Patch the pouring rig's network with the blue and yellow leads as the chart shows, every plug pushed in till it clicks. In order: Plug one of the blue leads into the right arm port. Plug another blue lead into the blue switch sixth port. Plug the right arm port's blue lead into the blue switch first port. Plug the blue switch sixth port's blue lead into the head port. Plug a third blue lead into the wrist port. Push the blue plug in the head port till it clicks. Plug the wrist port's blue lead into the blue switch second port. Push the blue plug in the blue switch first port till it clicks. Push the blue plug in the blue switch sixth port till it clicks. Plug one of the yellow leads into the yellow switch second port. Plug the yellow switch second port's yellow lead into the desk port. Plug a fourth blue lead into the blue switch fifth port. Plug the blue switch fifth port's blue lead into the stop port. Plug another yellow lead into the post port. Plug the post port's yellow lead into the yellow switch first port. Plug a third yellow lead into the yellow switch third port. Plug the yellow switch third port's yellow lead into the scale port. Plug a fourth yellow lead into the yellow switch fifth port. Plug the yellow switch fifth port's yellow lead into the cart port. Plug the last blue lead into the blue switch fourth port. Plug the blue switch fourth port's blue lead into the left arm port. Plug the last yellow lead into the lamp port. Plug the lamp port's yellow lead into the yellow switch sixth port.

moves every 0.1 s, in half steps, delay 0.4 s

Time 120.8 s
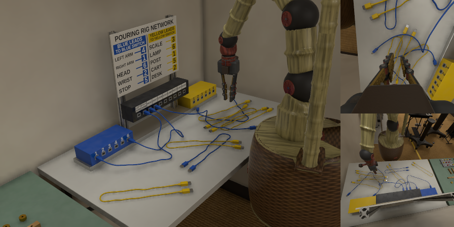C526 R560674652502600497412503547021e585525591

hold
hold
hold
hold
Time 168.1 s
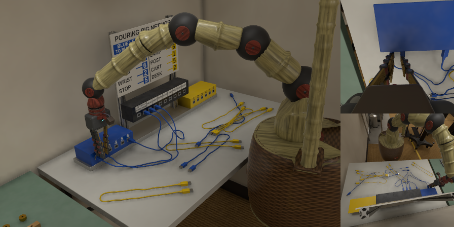C526 R420690568500600500565500576021e510567554

R503508500
hold
hold
hold
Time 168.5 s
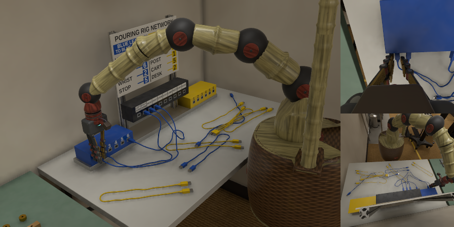C526 R417694566500600500565500576021e508571553

hold
R504496502500500500487
hold
hold
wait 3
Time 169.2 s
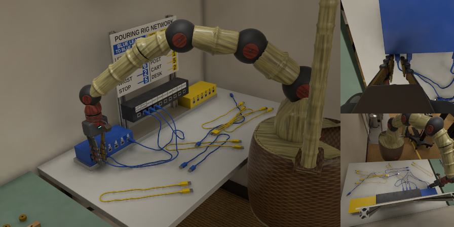C526 R417696565500600500565500576021e508572553

hold
hold
hold
hold
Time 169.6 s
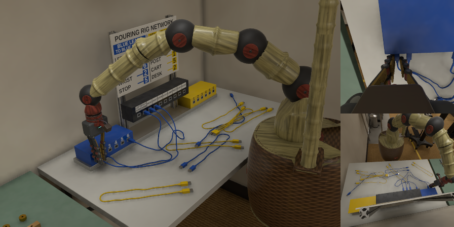C526 R418696565500600500565500576014e508572553

R500494503
R496496504
R493496507501500501500
R490496510
R490496512501498504500
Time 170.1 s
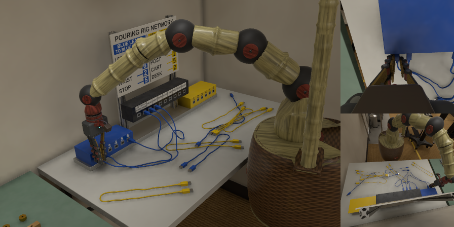C526 R418696565500600500565500576014e508572553

R485496514503498506500
R484496515
R483496517
hold
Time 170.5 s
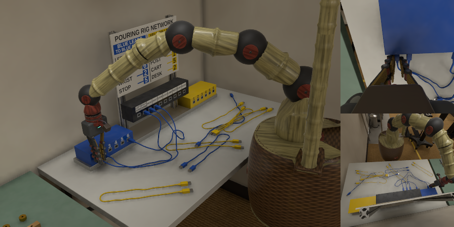C526 R417696566500600500565500576014e507573553

R483494517
hold
hold
R488494511
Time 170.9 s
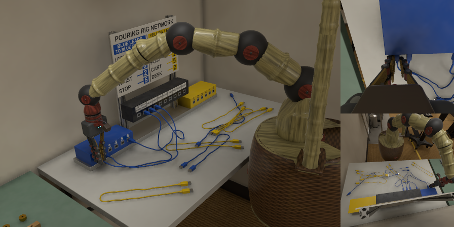C526 R417696566501600500564499576014e506574553

R493494507503502506500
R500492503
R504492499500500503500
hold
